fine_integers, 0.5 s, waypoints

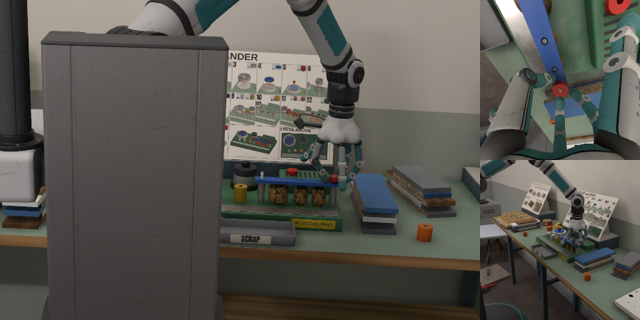R 457 -465 80, 0 0 -100, 21 -98 0, 36, tips 0 -26 146, 109 -35 133, 15 21 147, -16 21 147, -113 -37 129. Base. Camera -1178 -19 646, 94 -12 -31, -11 -99 5
45651,-46549,7981,-31218,-3286,-68,3588,0,-2568,14644,10876,-3505,13299,1489,2098,14660,-1575,2121,14656,-11286,-3690,12911,0,0,0

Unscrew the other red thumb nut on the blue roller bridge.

45660,-46574,7988,-28672,12796,-8,3621,0,-2578,14643,11189,-3629,12972,1461,2146,14632,-1522,2171,14658,-11261,-3644,12963,-2,0,0
